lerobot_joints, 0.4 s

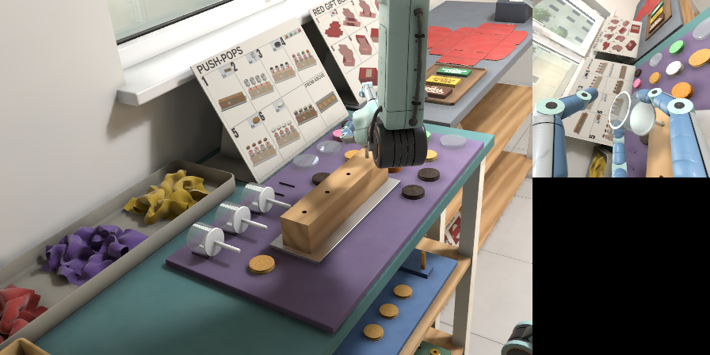R joints -38 40 131 -92 82 -5, 404 30 177, 62 -75 -22, -17 14 -97, 60, tips 0 -45 146, 31 15 146, -31 13 146. Torso joints 280. Base. Camera -99 985 651, 55 -68 -48, -81 -58 -10
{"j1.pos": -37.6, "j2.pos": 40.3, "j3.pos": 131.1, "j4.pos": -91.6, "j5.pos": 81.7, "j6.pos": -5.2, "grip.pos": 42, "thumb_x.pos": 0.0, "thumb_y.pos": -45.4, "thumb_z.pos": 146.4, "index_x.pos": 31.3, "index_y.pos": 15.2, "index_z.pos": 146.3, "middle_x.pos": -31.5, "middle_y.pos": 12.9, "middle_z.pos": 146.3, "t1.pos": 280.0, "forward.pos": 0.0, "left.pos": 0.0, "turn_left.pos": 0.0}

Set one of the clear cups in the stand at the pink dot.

{"j1.pos": -37.5, "j2.pos": 40.9, "j3.pos": 131.0, "j4.pos": -91.8, "j5.pos": 81.7, "j6.pos": -4.8, "grip.pos": 32, "thumb_x.pos": 0.0, "thumb_y.pos": -45.5, "thumb_z.pos": 146.4, "index_x.pos": 12.1, "index_y.pos": 12.9, "index_z.pos": 140.5, "middle_x.pos": -12.3, "middle_y.pos": 11.3, "middle_z.pos": 140.7, "t1.pos": 280.0, "forward.pos": 0.0, "left.pos": 0.0, "turn_left.pos": 0.0}
